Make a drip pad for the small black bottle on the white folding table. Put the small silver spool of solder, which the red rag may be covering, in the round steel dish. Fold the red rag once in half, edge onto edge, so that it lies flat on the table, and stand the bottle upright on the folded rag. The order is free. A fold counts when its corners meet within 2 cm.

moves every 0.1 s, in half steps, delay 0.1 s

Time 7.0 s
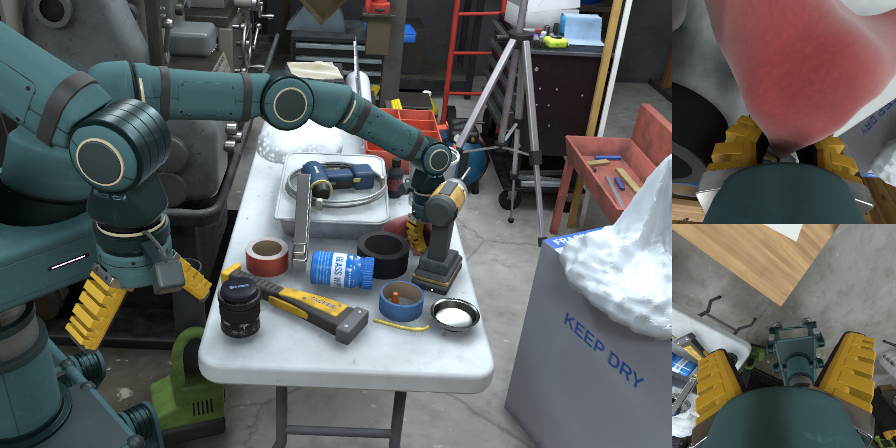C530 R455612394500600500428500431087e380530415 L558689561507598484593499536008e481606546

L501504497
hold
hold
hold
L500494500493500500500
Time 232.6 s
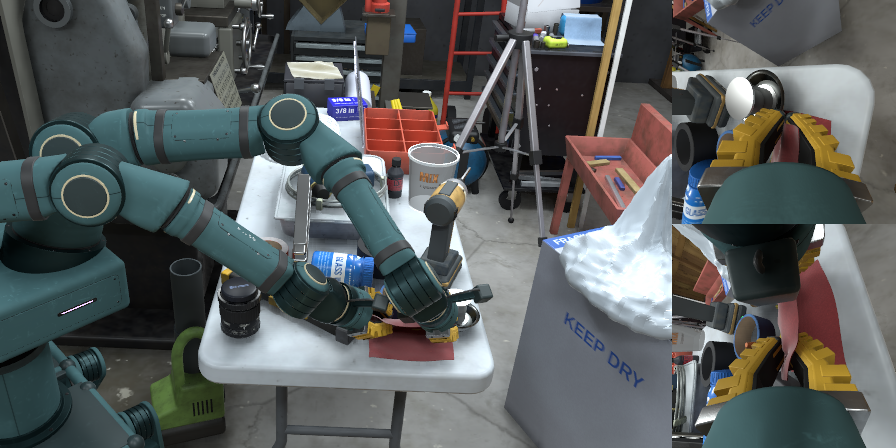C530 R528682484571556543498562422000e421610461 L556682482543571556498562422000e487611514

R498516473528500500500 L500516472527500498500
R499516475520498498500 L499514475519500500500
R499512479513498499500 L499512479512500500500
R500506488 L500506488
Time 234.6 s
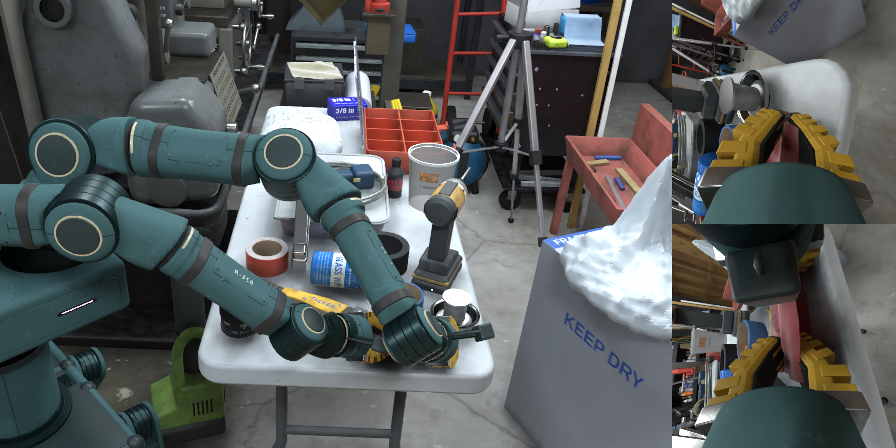C530 R528686478571547552499574433000e422616452 L556686476544561566499574433000e486617502

hold
hold
hold
hold
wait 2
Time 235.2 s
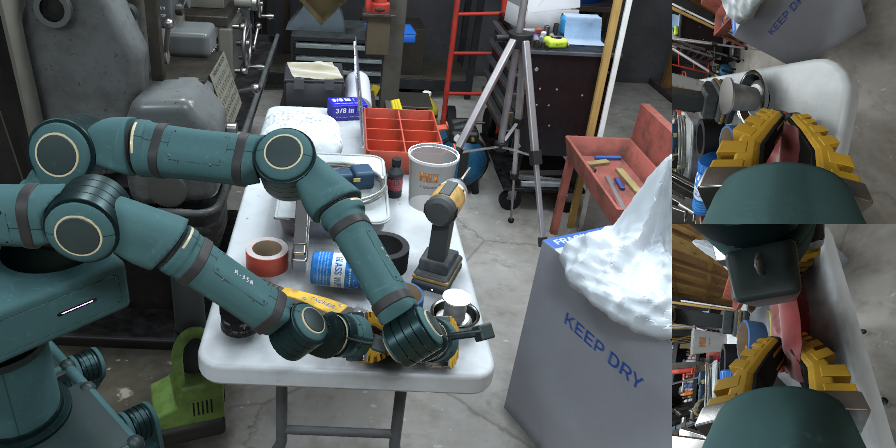C530 R528685478571547552499574433000e422616452 L556686476544561566499574433000e486617502

hold
hold
hold
hold
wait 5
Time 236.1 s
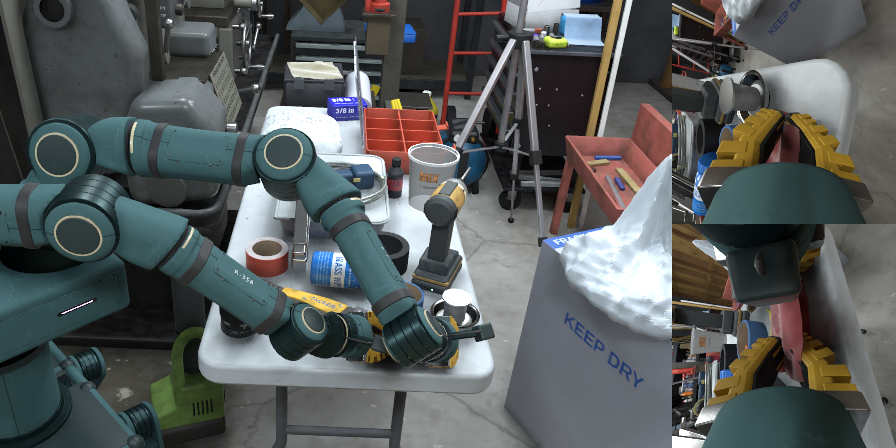C530 R528685478571547552499574433000e422616452 L556686476544561566499574433000e486617502

hold
hold
hold
hold
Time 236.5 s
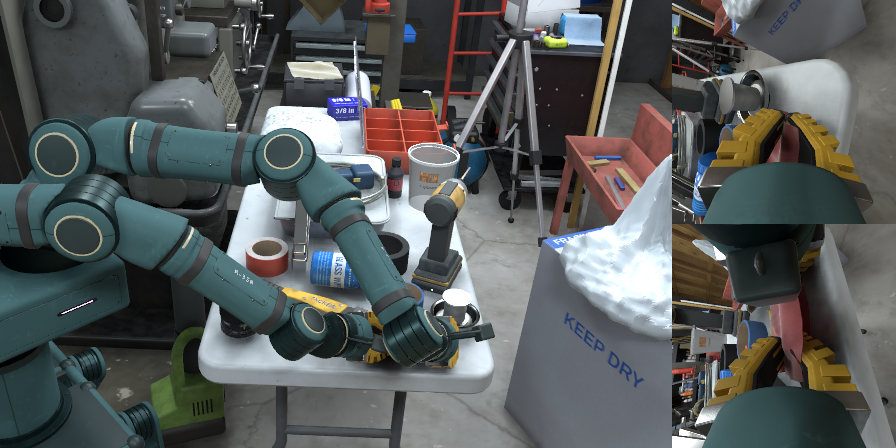C530 R528685478571547552499574433000e422616452 L556686476544561566499574433000e486617502

hold
hold
hold
hold
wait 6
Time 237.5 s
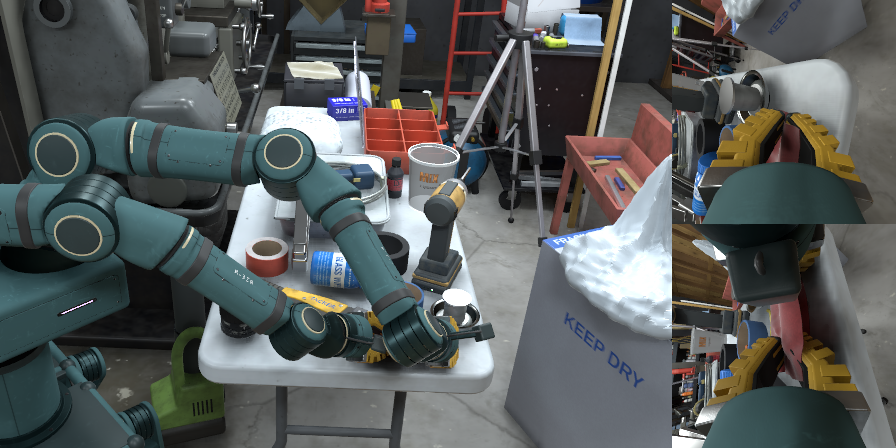C530 R528685478571547552499574433000e422616452 L556686476544561566499574433000e486617502

hold
hold
hold
hold
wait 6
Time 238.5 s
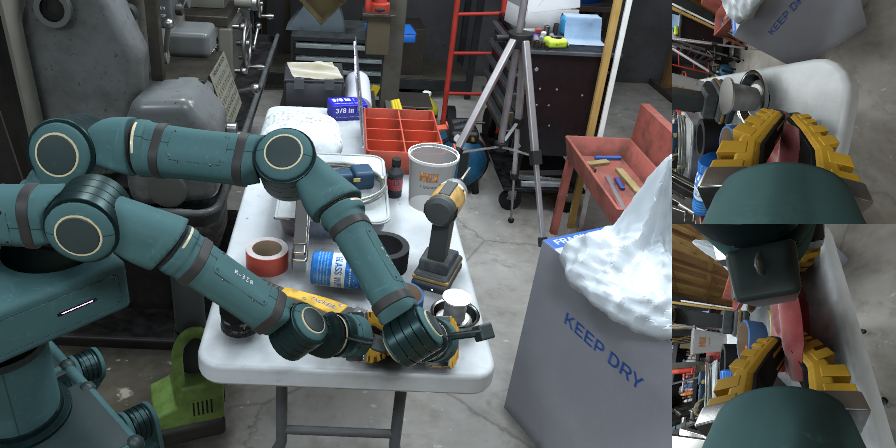C530 R528685478571547552499574433000e422616452 L556686476544561566499574433000e486617502

hold
hold
hold
hold
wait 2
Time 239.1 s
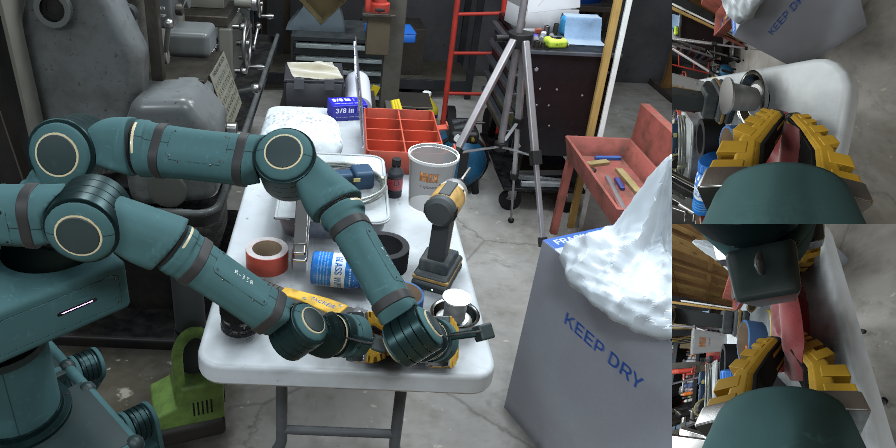C530 R528685478571547552499574433000e422616452 L556686476544561566499574433000e486617502

hold
hold
hold
hold
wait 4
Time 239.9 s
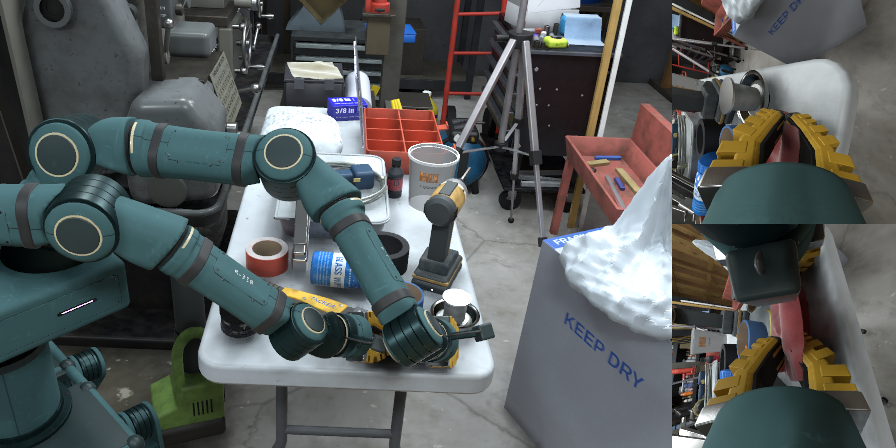C530 R528685478571547552499574433000e422616452 L556686476544561566499574433000e486617502

hold
hold
hold
hold
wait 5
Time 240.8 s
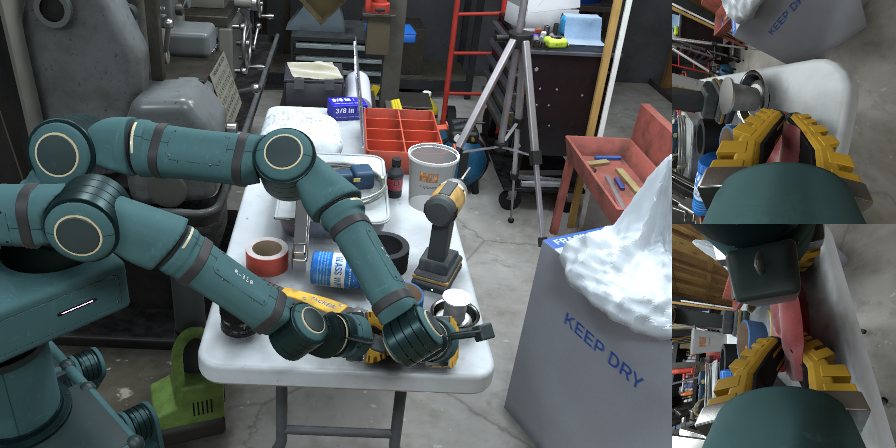C530 R528685478571547552499574433000e422616452 L556686476544561566499574433000e486617502

R503488501487500501500 L501488502487500501500e501486530
R503474501472500500500 L499472505472500500500
R504460502465500500500 L498460508465500500500
R502458499463500501500 L498458504463500501500
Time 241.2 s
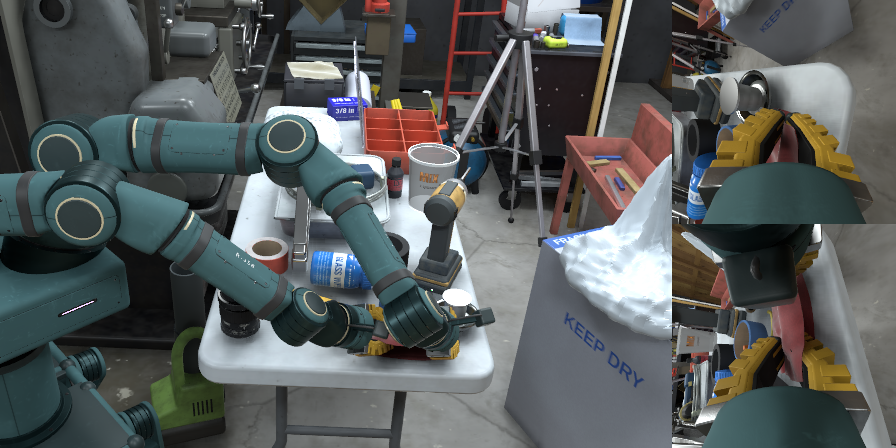C530 R528681478571556543499562421000e422609458 L555681477544571555499562421000e486611511

R501456495463500501500 L499460498463500501500
R501456490465502500500 L499458494463500501500
R500452484463502501500 L498452485463500501500e492470549
R499452479463500501500 L498452478464500502500e490478546
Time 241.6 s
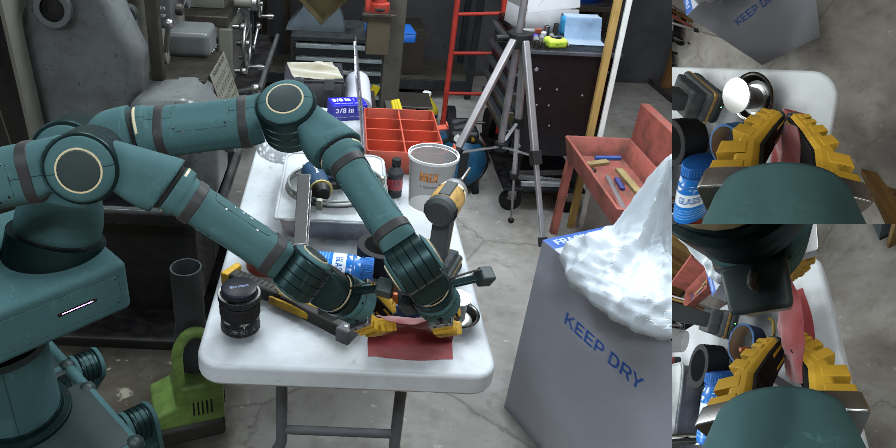C530 R528671476571566526499538407000e419600468 L555671476543584533498538407000e485602522

R501454474463500501500 L501454474464500502500
R501454469463500501500 L502454468463500501500
R500458465465500500500 L499460463465500500500
R500468461469502499500 L500468461469500499500
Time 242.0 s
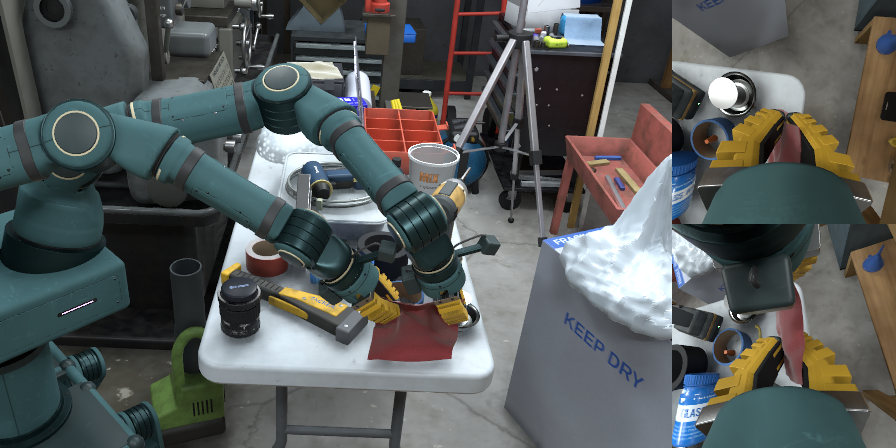C530 R528661469571570508499512401000e416596477 L555661469543590510498512401000e483598529

R500478456477502500500 L501478458477500500500
R499488459487500501500 L501488458487500501500
R499502466494500501500 L499502463494500501500e506516483
R500516472 L500514472
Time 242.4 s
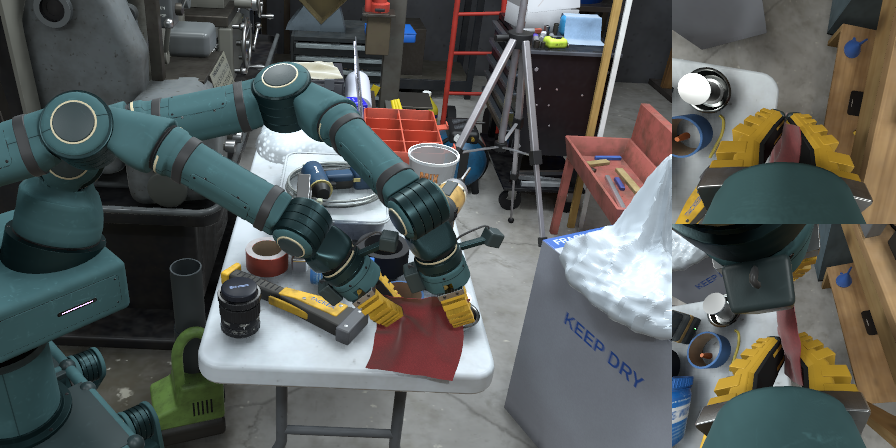C530 R528658460570571499499500400000e415596477 L555658460542591499498500400000e484600527

R500528488 L501528490
R501534502 L499536503
R502534522 L500534523
R499528542 L499528542
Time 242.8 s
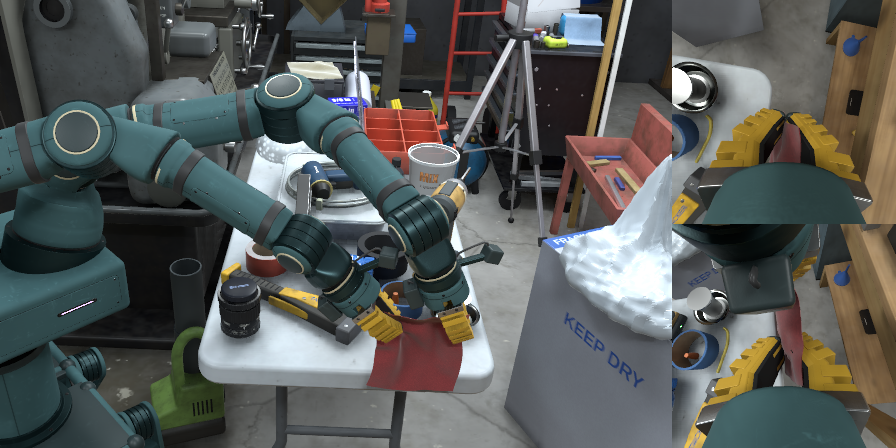C530 R528665461570571499498500400000e417600477 L555665460542591499498500400000e484603527

R500522558 L501522557
R501518564 L501516564e490502550
R501516569504500500500 L501516569504500500500e489502548
R501516572509500499500 L501518572509500499500
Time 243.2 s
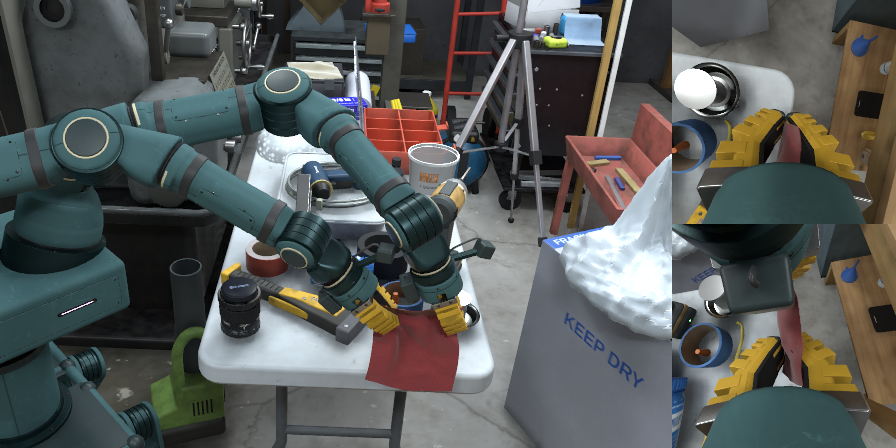C530 R528669475570571500498501400000e415605484 L555669474542591500499501400000e482603537

R501518564516500500500 L501520564516502500500
R501526560525500499500 L502524559523500500500
R502534538532500500500 L501530541531500501500
R501538518535498500500 L500534519535500500500
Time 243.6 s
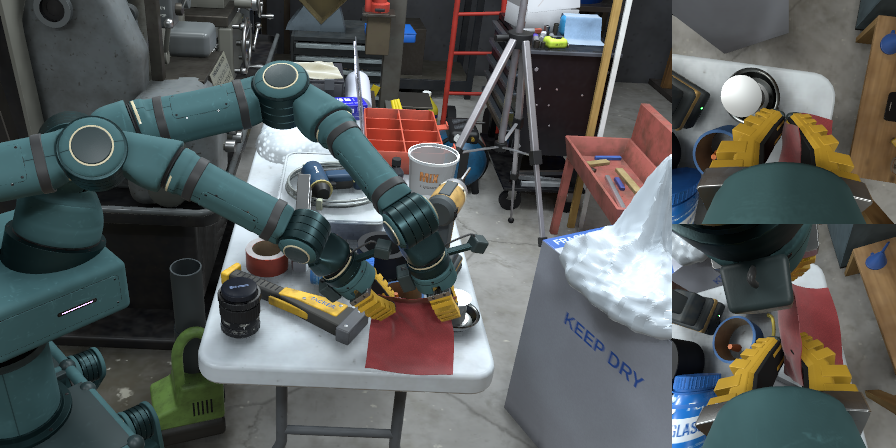C530 R528675487571570511498518402000e416609484 L555675487542589515498517401000e482602539

R502538503537498499500e521500429 L499534503538500498500
R500534500534500499500 L501530497537500499500
R501518497522500498500 L501518497522500501500
hold
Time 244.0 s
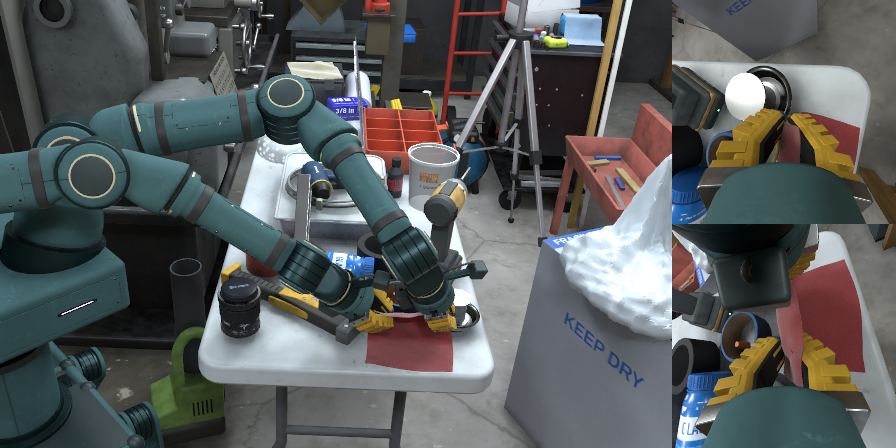C530 R529682487571565527498540408000e420610472 L555681487543583535498540408000e485605529

R500498500 L498500501502500499500
hold
hold
L500500500
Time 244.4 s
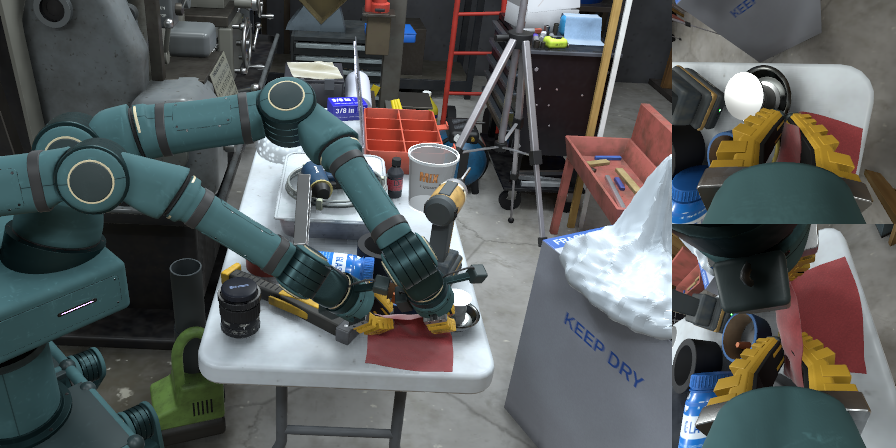C530 R529682487571565528499541409000e420610471 L555681487543583536498541409000e485605528

hold
hold
hold
hold
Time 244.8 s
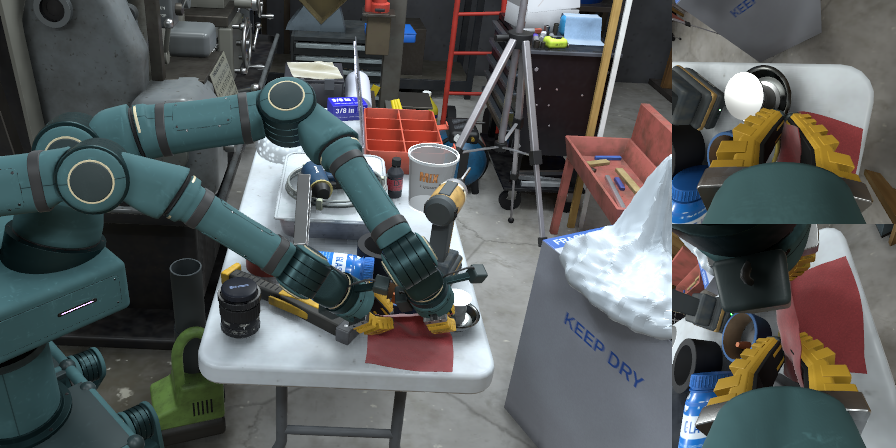C530 R529682487571565528499540409000e420610471 L555681487543583536498540409000e485605529

hold
hold
hold
hold
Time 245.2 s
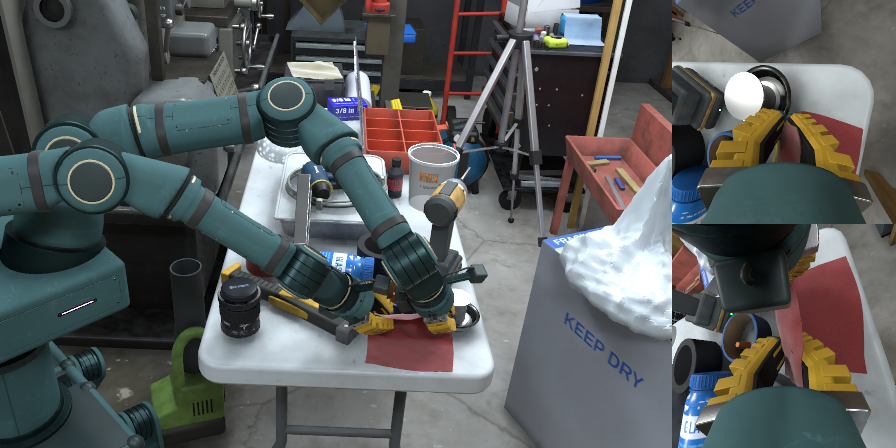C530 R529682487571565528499540409000e420610471 L555681487543583536498540409000e485605529

hold
hold
hold
hold
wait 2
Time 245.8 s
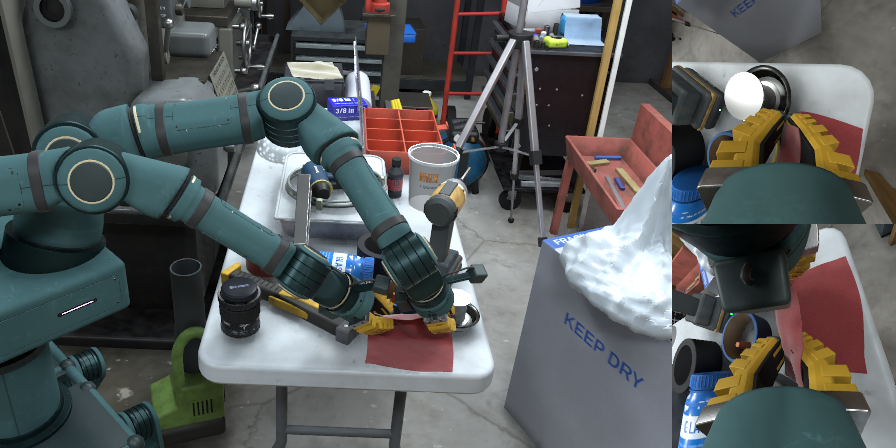C530 R529681487571565528499540409000e420610471 L555681487543583536498540409000e485605529

hold
hold
hold
hold
hold
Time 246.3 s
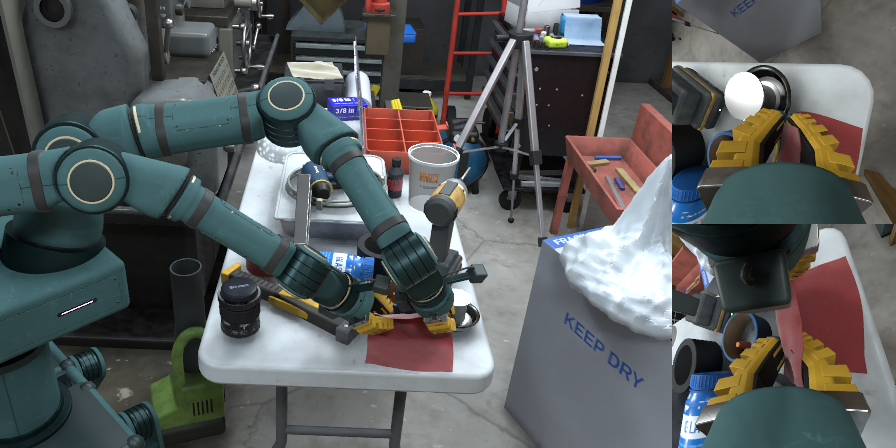C530 R529681487571565528499540409000e420610471 L555681487543583536498540409000e485605529

hold
hold
hold
hold
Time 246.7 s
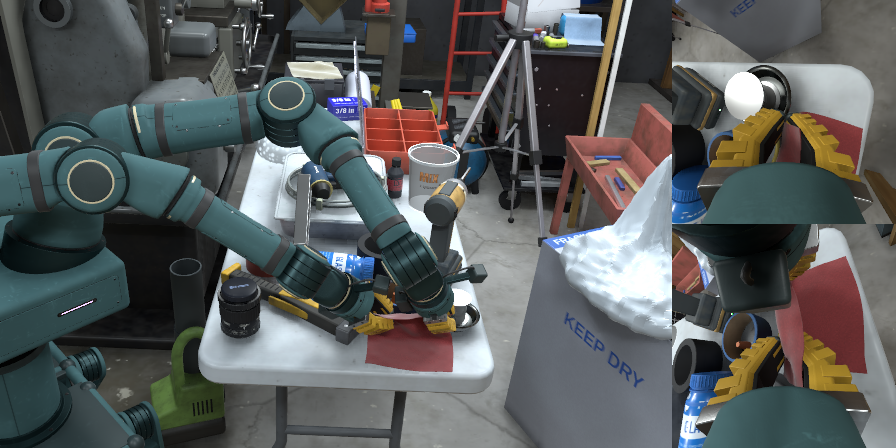C530 R529681487571565528499540409000e420610471 L555681487543583536498540409000e485605529

hold
R500500500
hold
hold
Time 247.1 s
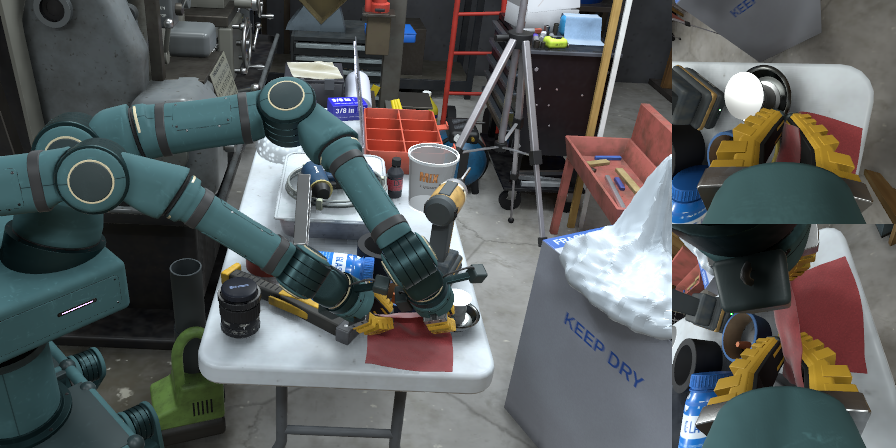C530 R529682487571565528499540409000e420610471 L555681487543583536498540409000e485605529

hold
hold
hold
R500500500
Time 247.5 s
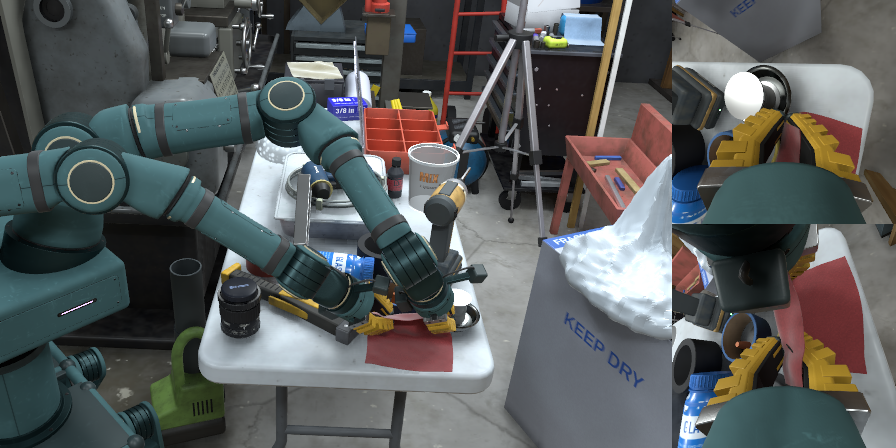C530 R529682487571565528499540409000e420610471 L555681487543583536498540409000e485605529

hold
hold
hold
hold
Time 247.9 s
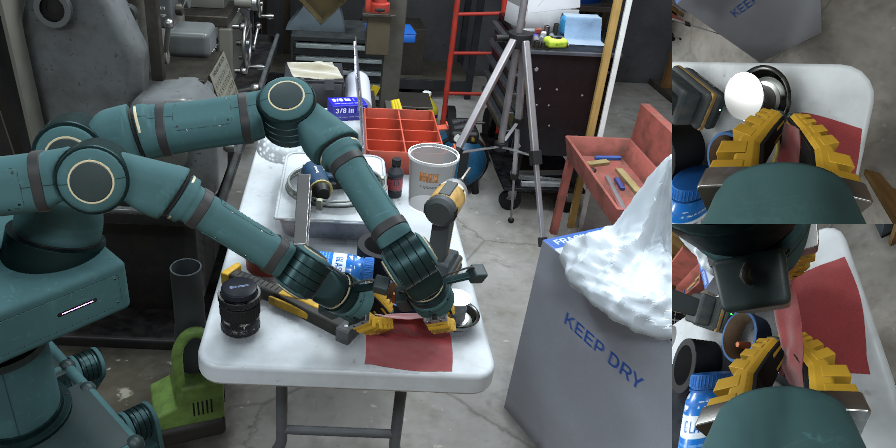C530 R529682487571565528499540409000e420610471 L555681487543583536498540409000e485605529

hold
hold
hold
hold
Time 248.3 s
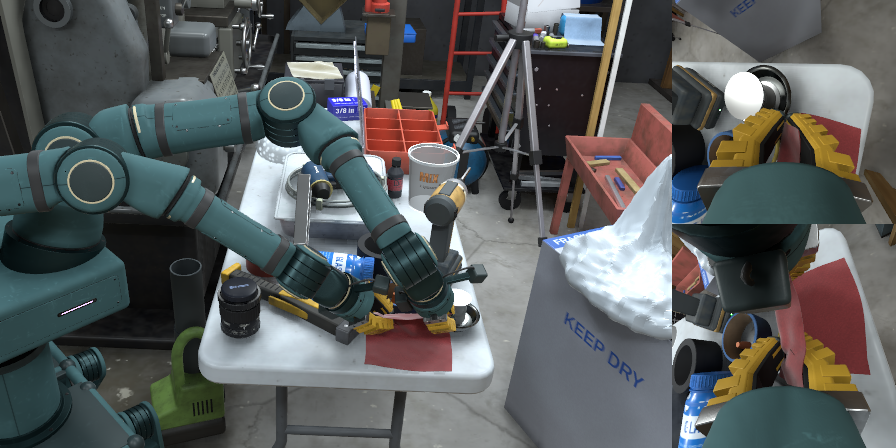C530 R529682487571565528499540409000e420610471 L555681487543583536498540409000e485605529

hold
hold
hold
hold
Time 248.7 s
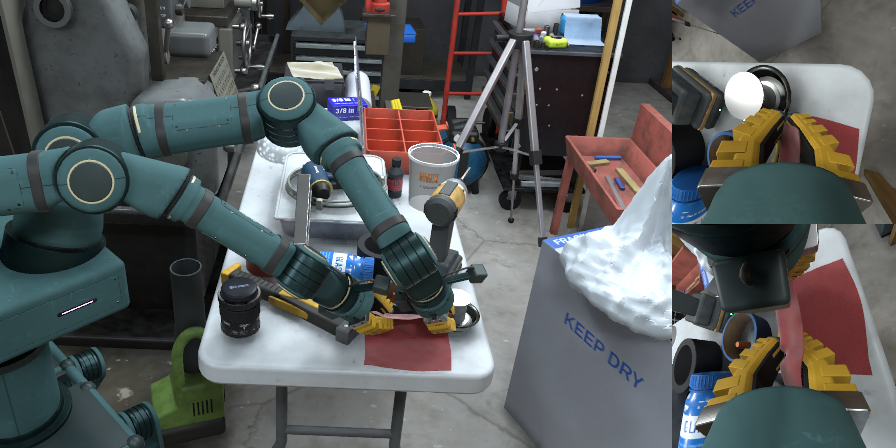C530 R529682487571565528499540409000e420610471 L555681487543583536498540409000e485605529

hold
hold
hold
hold
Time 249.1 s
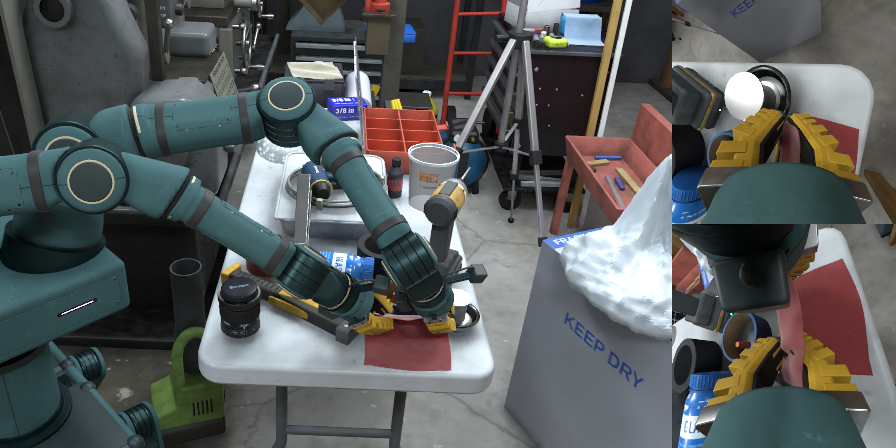C530 R529682487571565528499540409000e420610471 L555681487543583536498540409000e485605529

hold
hold
hold
hold
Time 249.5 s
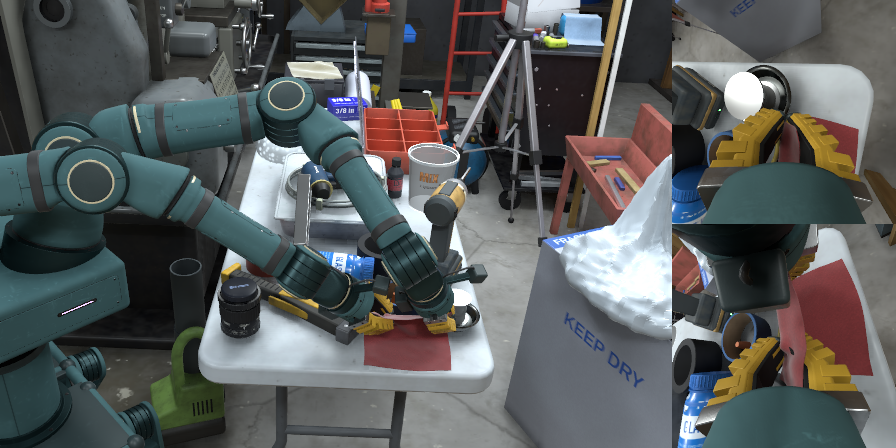C530 R529681487571565528499540409000e420610471 L555681487543583536498540409000e485605528

hold
hold
hold
hold
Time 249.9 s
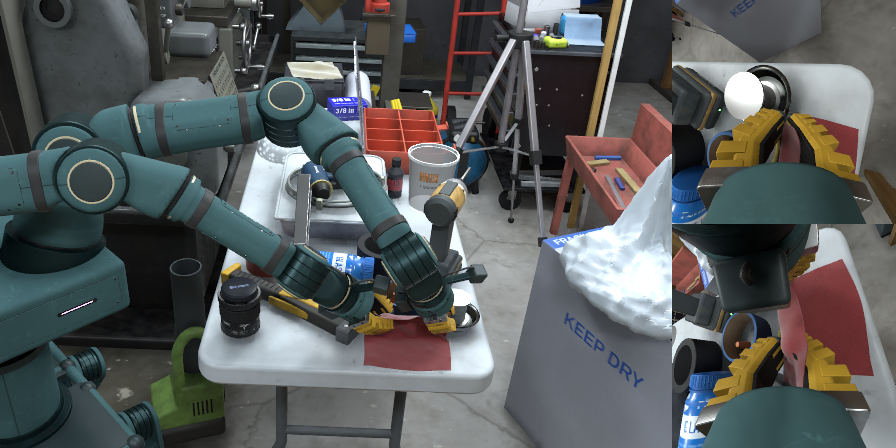C530 R529682487571565528499540409000e420610471 L555681487543583536498540409000e485605529

hold
hold
hold
hold
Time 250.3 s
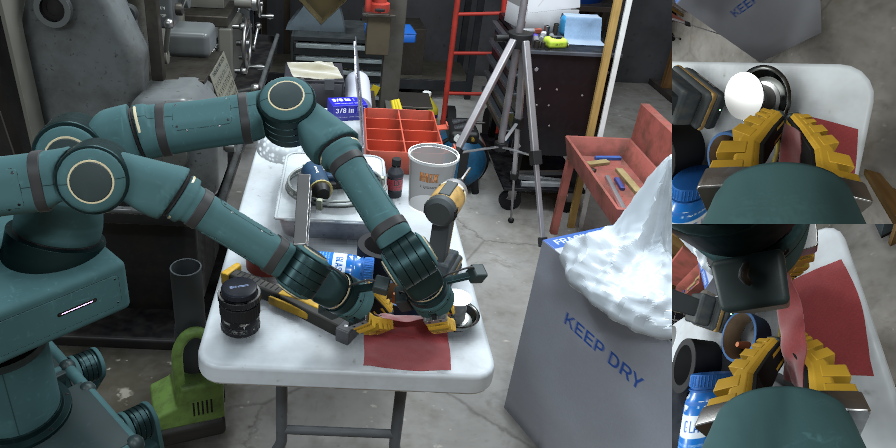C530 R529682487571565528499540409000e420610471 L555681487543583536498540409000e485605529

hold
hold
hold
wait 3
R500506496514500501500 L501508495513500499500e505516481
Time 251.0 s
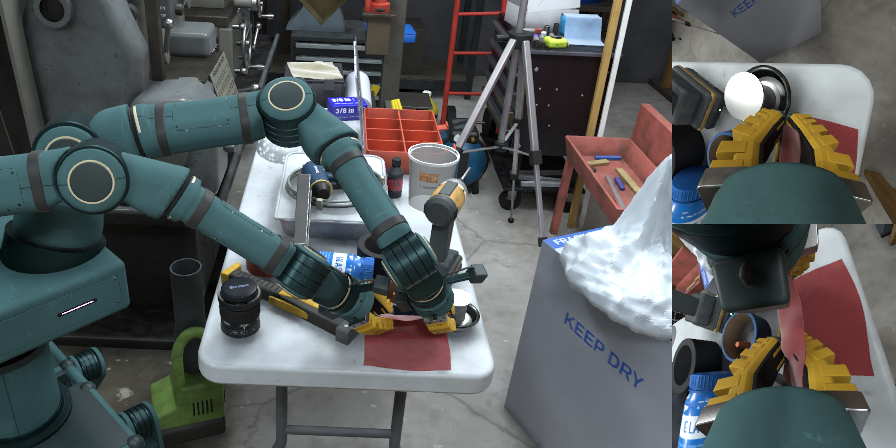C530 R529682487571565528499540409000e420610471 L555681487543583536498540409000e485605529

R499512491526500501500 L501516490527500498500
R501514483531500501500 L500518481532500500500
R499510482532500500500 L500512477532500500500
R498508478534500499500 L499510470532500500500
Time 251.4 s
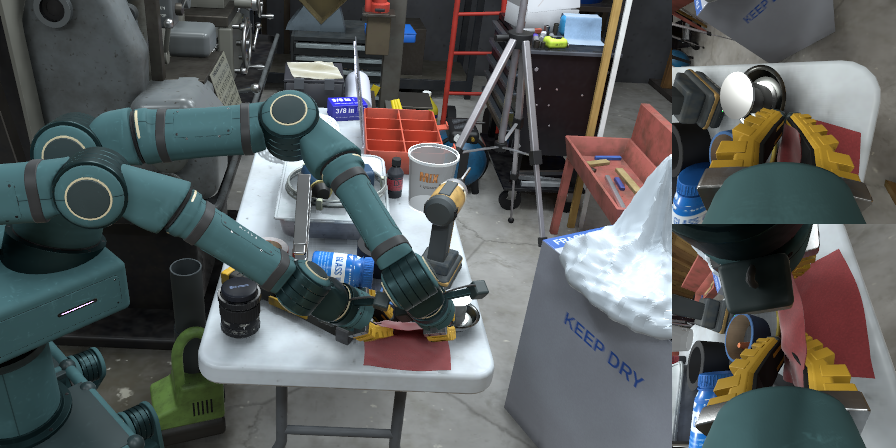C530 R529684485571559539498557418000e422612461 L555684484543574551498557418000e487611517

R501508474531500498500 L500510468530500499500
R501508474525500499500 L501508469525500499500
R500504477516500500500 L501504474516498500500
R498502480 L498502478509500499500
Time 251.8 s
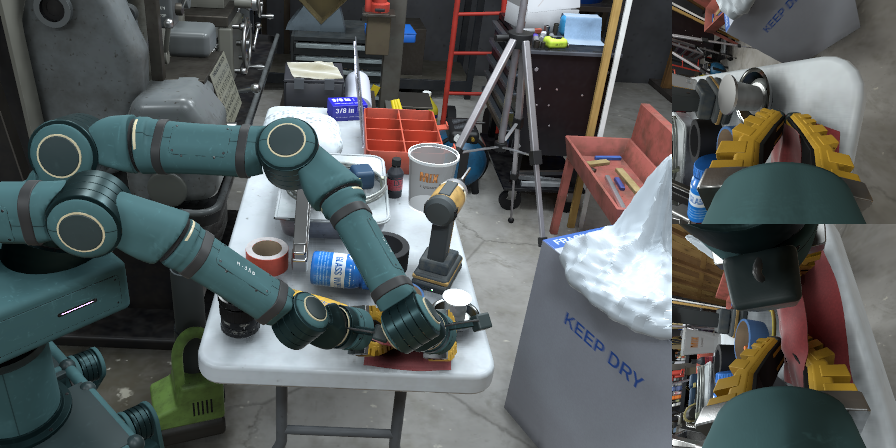C530 R529685480572549550499573431000e422617452 L555685478543563565498572431000e486617503

R499502487503498501500 L499502482
R499502494
R499502498500500500500
L500500500
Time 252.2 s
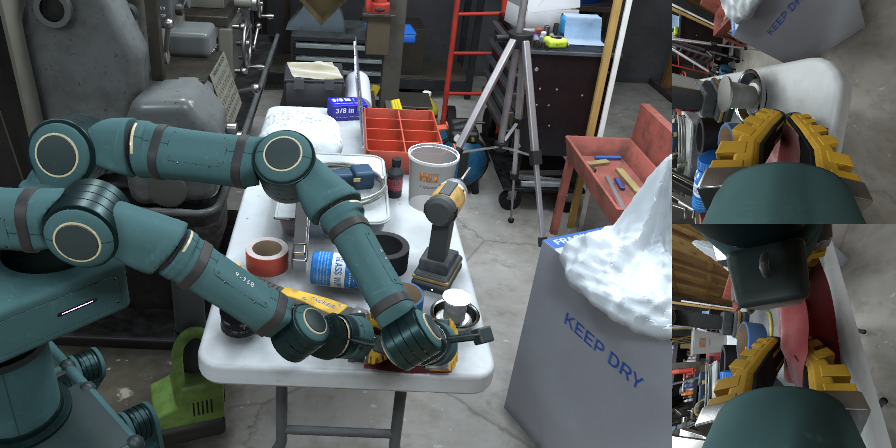C530 R528686477571547552499574433000e422617451 L555686475544561566498574433000e486618501

hold
hold
R500502500
hold
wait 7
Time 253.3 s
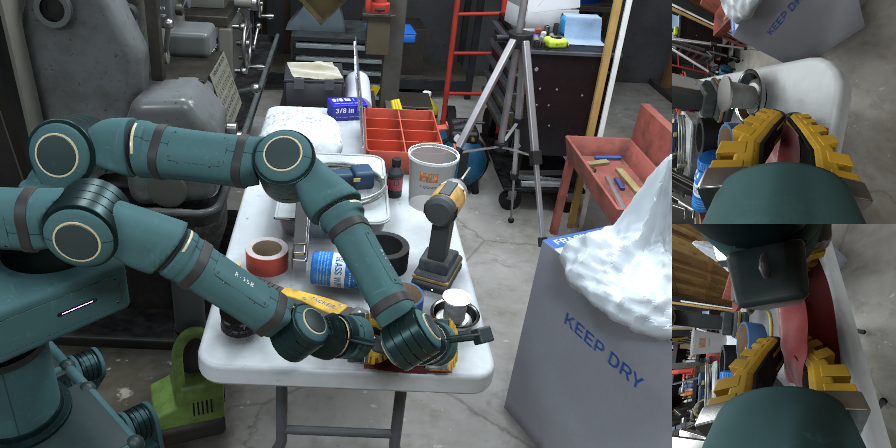C530 R528686477571547552499574433000e422617451 L555686475544561566498574433000e486618501

hold
hold
hold
hold
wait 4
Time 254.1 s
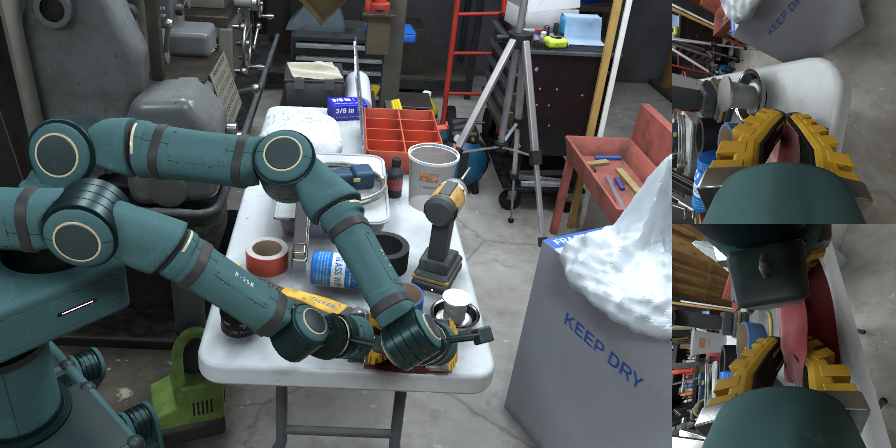C530 R528686477571547552499574433000e422617451 L555686475544561566498574433000e486618501

hold
hold
hold
hold
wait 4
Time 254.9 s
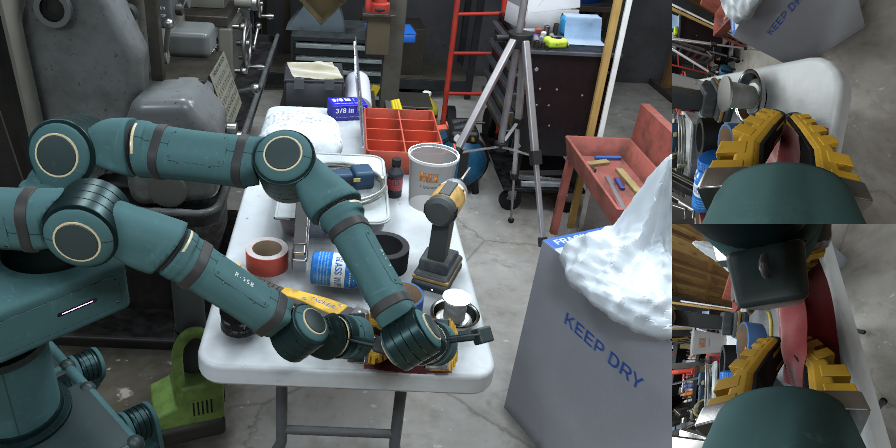C530 R528686477571547552499574433000e422617451 L555686475544561566498574433000e486618501

hold
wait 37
R499498503500500500517 L500496500500500500517
R500496504 L502494499
R501494506 L502492499
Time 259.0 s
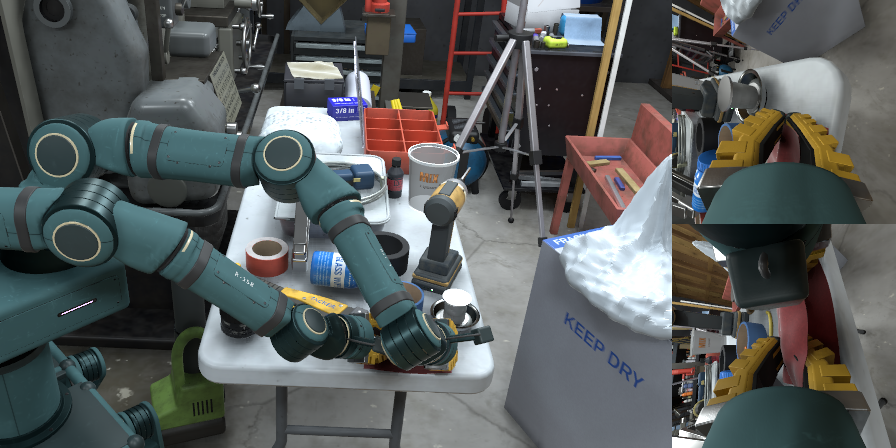C530 R528685477571548551499574433000e422617451 L555685475544561566498574433000e486617501

R499494505 L503494501
R483494503 L512498500
R465494500 L522500498
R457492498 L530500499
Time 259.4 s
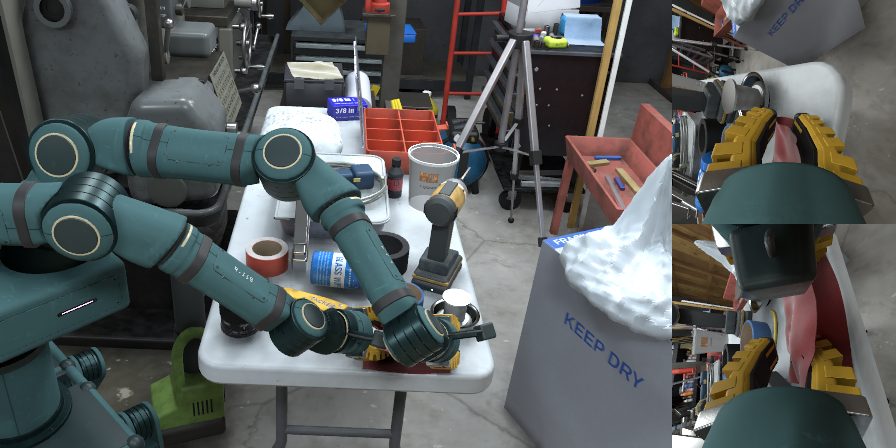C530 R526684478571547551499574433018e422610450 L557684475544561566498574433019e486618499

R457486498 L535496500
R460478496 L534488499
R464470491 L529480494500500500500
R475460482496500505500 L519474493494500501500e500502493
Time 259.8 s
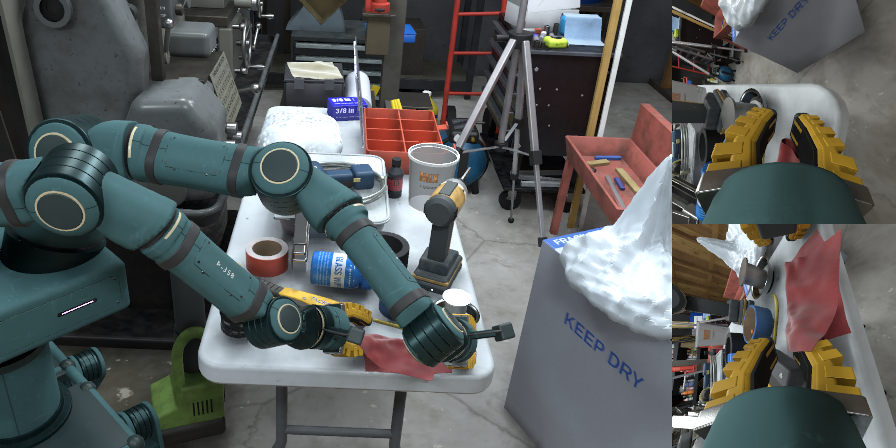C530 R517680477572547551499574433019e419598446 L564682474543561566498574433019e485621494

R485454471493500511500 L509472495483498503500
R486446460489498516500 L506462499475498505500
R478438448486498520500 L505456497471498506503
R469438439482500525500 L503460501467496508500
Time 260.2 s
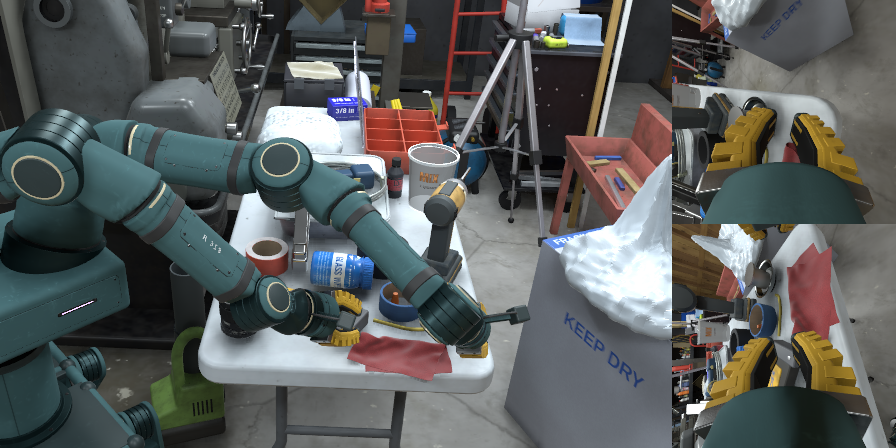C530 R512670470567557548493569428019e415585445 L567675473540571558497564423019e486616499

R463440429478500529500 L500470504466496509507
R459444427477500532500 L499476505465496507500
R456448426477500532505 L497476506465496507511
R452452426477500532500 L497476506466496509500e501488553
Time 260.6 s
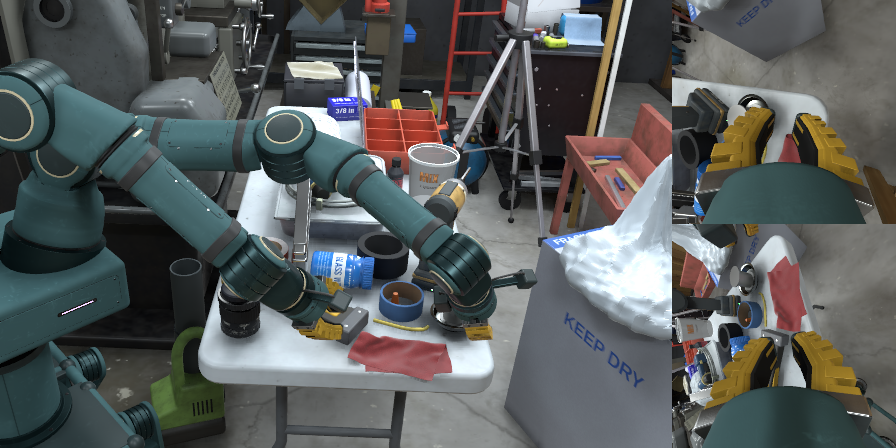C530 R504657455552576538480554419019e409572452 L566668474534586538497542409031e486609510

R448454424478500529511 L497476506467496508500
R442460421480498528500 L498478508467496508500
R436464419481498527508 L497478506469498507503
R433468419481500527500 L499484505477498504500
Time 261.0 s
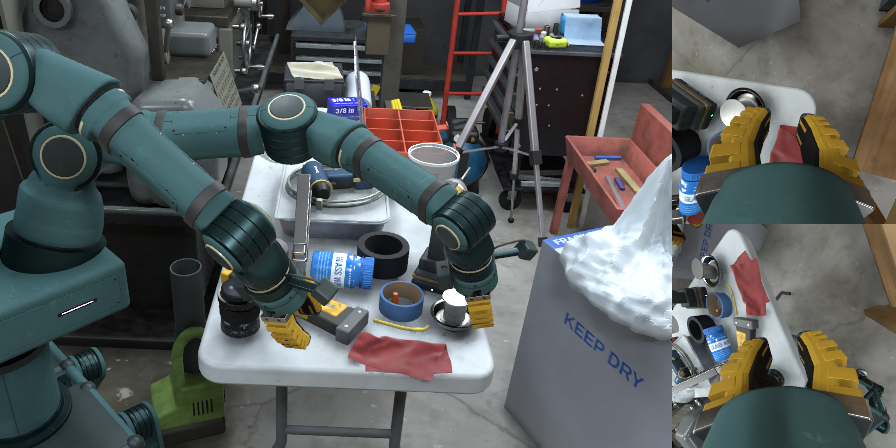C530 R491647438534590525471536411038e404566455 L566663475528594517498518402036e486607520

R430472421480500526508e489486513 L499490503484498505500
R430474421480500526500e496498525 L499494503492500502500
R431472422480498526507e501504525
R436474426482498525500e506510522
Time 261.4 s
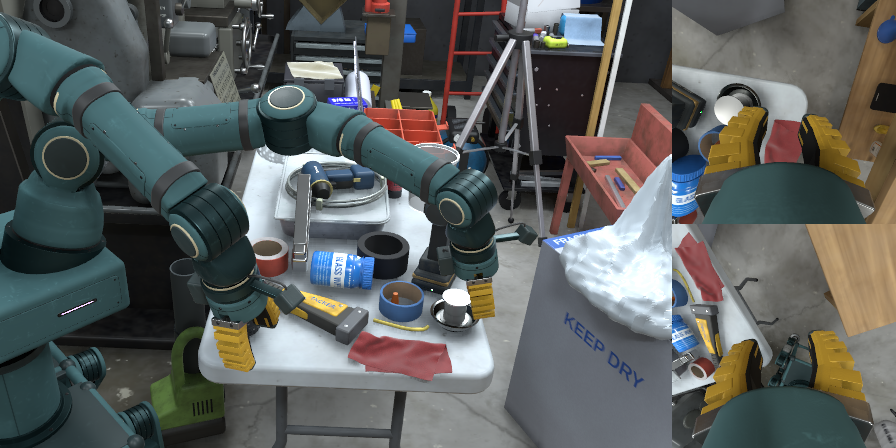C530 R476641420517598512465517408057e402563459 L565661476526596507498508400036e485606523

R437476425484500524500e511514519
R451482445488500519500e512518516
R467486464492500514500e511518514
R484494481495500508500e508514509
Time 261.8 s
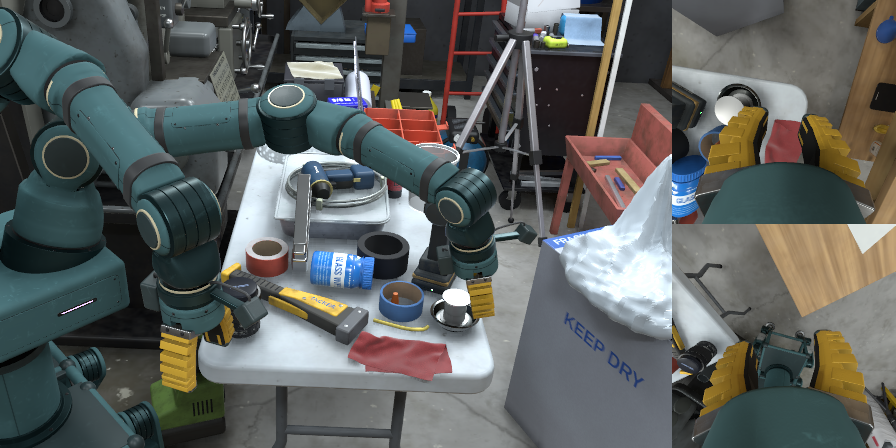C530 R464636407502600502464502407059e404566463 L565661476526596507498508400036e486606523

R496498493498500504505
hold
hold
hold
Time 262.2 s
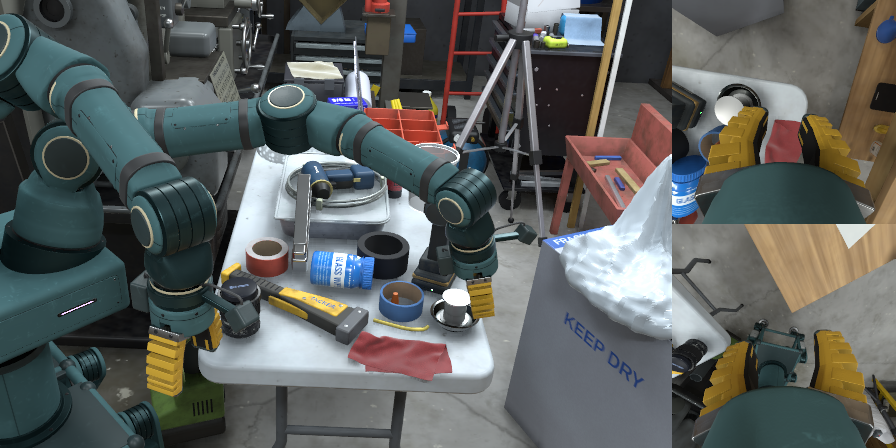C530 R463636405499600500464500407064e405567463 L566661476526596507498508400036e486606523

R500500500500498500496
hold
hold
R500500500500502500506
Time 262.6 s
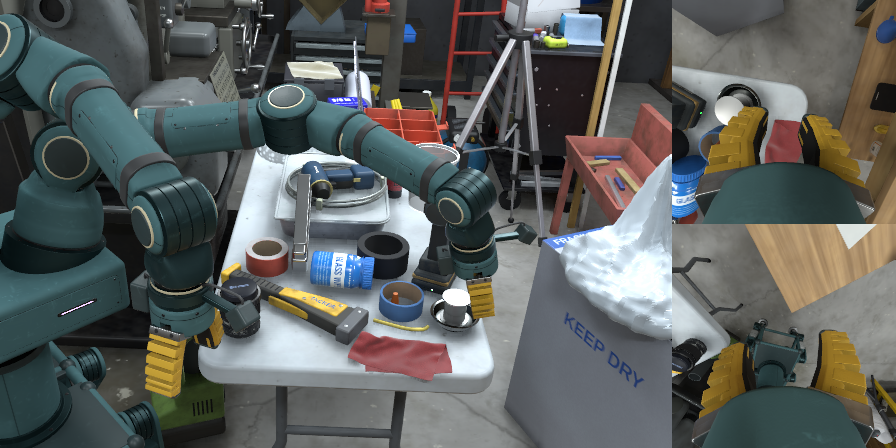C530 R463636405499600500465500406063e405567463 L566661476526596507498508400036e486606523

hold
L499500498
hold
hold
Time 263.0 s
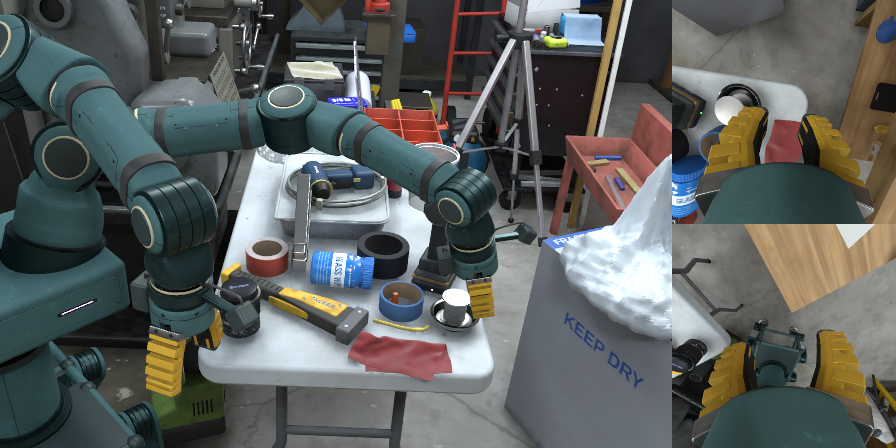C530 R463636405499600500464500407062e405567463 L565661476526596507498508400036e486606523

hold
L495508491508500502500
L487516482517502501503
L480524470526506501500
